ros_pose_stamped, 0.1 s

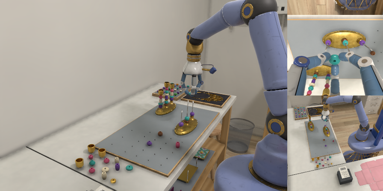R 444 -261 991, 0 0 -100, 51 86 0, 21, tips 0 -20 146, 15 9 146, -16 9 147. Base. Camera 92 715 1330, 50 -80 -33, -85 -53 0
pose: {position: {x: 0.4437, y: -0.2611, z: 0.9907}, orientation: {x: 0.262, y: 0.965, z: -0.001, w: 0.000}}
gripper: {position: 0.0207}
thumb: {thumb_x: 0.0000, thumb_y: -0.0196, thumb_z: 0.1461}
index: {index_x: 0.0153, index_y: 0.0086, index_z: 0.1464}
middle: {middle_x: -0.0157, middle_y: 0.0088, middle_z: 0.1466}
base: {forward: 0.0000, left: 0.0000, turn_left: 0.000}

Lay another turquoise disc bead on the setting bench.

pose: {position: {x: 0.4477, y: -0.2196, z: 1.0004}, orientation: {x: 0.257, y: 0.966, z: -0.001, w: 0.001}}
gripper: {position: 0.0061}
thumb: {thumb_x: 0.0000, thumb_y: -0.0150, thumb_z: 0.1442}
index: {index_x: 0.0073, index_y: 0.0042, index_z: 0.1424}
middle: {middle_x: -0.0074, middle_y: 0.0046, middle_z: 0.1425}
base: {forward: 0.0000, left: 0.0001, turn_left: 0.000}
